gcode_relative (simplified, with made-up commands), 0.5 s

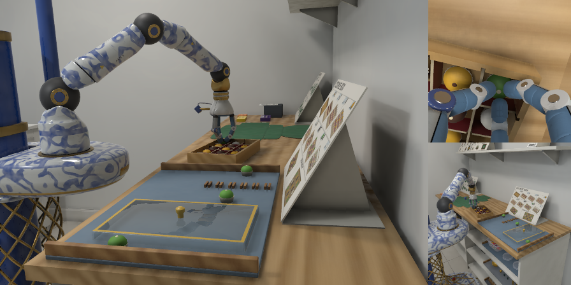R 475 381 44, 0 -1 -100, 46 89 -1, 11, tips 0 -13 146, 12 7 147, -12 7 147. Base. Camera 729 -1019 307, -20 96 -19, 98 19 -4

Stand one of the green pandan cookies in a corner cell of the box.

G91 G1 X1.2 Y3.3 Z-0.4 A0.0 B0.0 C0.0 S11.2
